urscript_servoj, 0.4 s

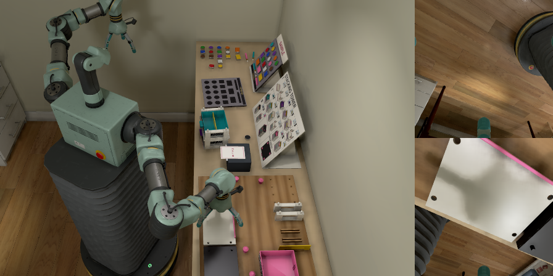R joints 88 142 -106 134 -127 90 -64, 37 -527 100, 1 0 -100, -87 -50 -1, 142, tips 0 -96 139, 83 48 139, -82 48 138. L joints 110 44 -99 75 -119 122 -101, 560 329 309, 0 0 -100, 0 -100 0, 142, tips 0 82 147, 71 -41 147, -71 -41 147. Torso joints 361. Base. Camera -667 -823 1391, 60 31 -74, 48 -88 2
servoj([1.5282, 2.4728, -1.8461, 2.3330, -2.2205, 1.5774, -1.1145]) # right
rq_move(0) # right
set_thumb([0.000, -0.096, 0.139]) # right
set_index([0.083, 0.048, 0.139]) # right
set_middle([-0.082, 0.048, 0.138]) # right
servoj([1.9192, 0.7600, -1.7237, 1.3114, -2.0854, 2.1329, -1.7573]) # left
rq_move(0) # left
set_thumb([0.000, 0.082, 0.147]) # left
set_index([0.071, -0.041, 0.147]) # left
set_middle([-0.071, -0.041, 0.147]) # left
set_torso([0.361])
set_base([0.000, 0.000, 0.0000])

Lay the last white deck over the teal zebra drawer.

servoj([1.5550, 2.4760, -1.9227, 2.3156, -2.2608, 1.5380, -1.1090]) # right
set_thumb([0.000, -0.095, 0.138]) # right
set_index([0.083, 0.048, 0.138]) # right
set_middle([-0.083, 0.048, 0.138]) # right
servoj([1.9117, 0.7613, -1.7062, 1.3120, -2.1032, 2.1484, -1.7642]) # left
set_base([0.000, 0.000, -0.0003])
